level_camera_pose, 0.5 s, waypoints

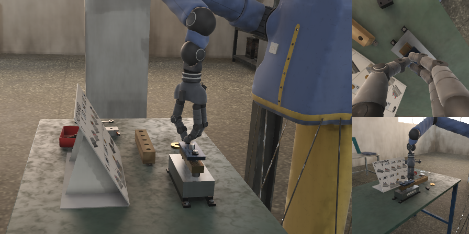R 61 447 1299, 0 100 -1, 79 0 -61, 0, tips 0 -11 176, 15 5 176, -15 9 177. Base. Camera 604, 2 29 96, 100 -5 0
R515612575500600499579500439000t500500500i500500500m500500500 B500500500

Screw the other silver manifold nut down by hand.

R516612575500600500494500400000t500504498i500502501m500498499
